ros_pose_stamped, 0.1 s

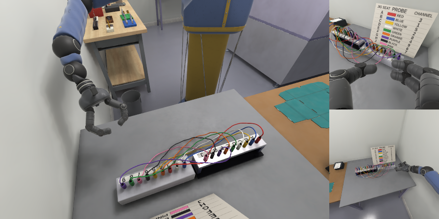R 906 -374 205, 49 65 -58, 80 -60 1, 32, tips 0 -28 159, 15 26 160, -15 27 160. Base. Camera 1189 -112 652, -66 -16 -73, -18 98 -5
pose: {position: {x: 0.9062, y: -0.3743, z: 0.2052}, orientation: {x: -0.795, y: -0.398, z: -0.411, w: 0.202}}
gripper: {position: 0.0322}
thumb: {thumb_x: 0.0000, thumb_y: -0.0282, thumb_z: 0.1587}
index: {index_x: 0.0152, index_y: 0.0264, index_z: 0.1602}
middle: {middle_x: -0.0152, middle_y: 0.0265, middle_z: 0.1603}
base: {forward: 0.0000, left: 0.0000, turn_left: 0.000}

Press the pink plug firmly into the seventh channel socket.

pose: {position: {x: 0.8993, y: -0.3791, z: 0.2041}, orientation: {x: -0.794, y: -0.397, z: -0.412, w: 0.205}}
thumb: {thumb_x: 0.0000, thumb_y: -0.0282, thumb_z: 0.1589}
index: {index_x: 0.0152, index_y: 0.0261, index_z: 0.1600}
middle: {middle_x: -0.0152, middle_y: 0.0266, middle_z: 0.1607}
base: {forward: -0.0001, left: 0.0000, turn_left: 0.000}
